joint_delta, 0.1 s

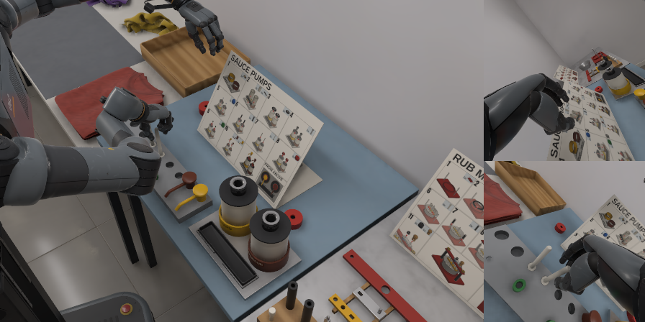R joints 58 -4 -99 74 18 -62 88, 403 266 981, 0 0 -100, 87 49 0, 29, tips 17 24 124, 26 70 124, 6 69 124, -13 40 66. L joints 22 69 -15 92 118 -59 -57, 595 315 1204, 18 -32 -93, -46 81 -37, 34, tips 16 -21 124, 26 -72 125, 6 -72 125, -13 -40 66. Torso joints 897. Base. Camera 295 -784 1967, 23 63 -74, 94 -35 0

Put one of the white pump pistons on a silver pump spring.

R500500500500500500500493t500504500i500496500m500495500r500501500 Lt500501500i500499500m500500500r500500500 B500500500
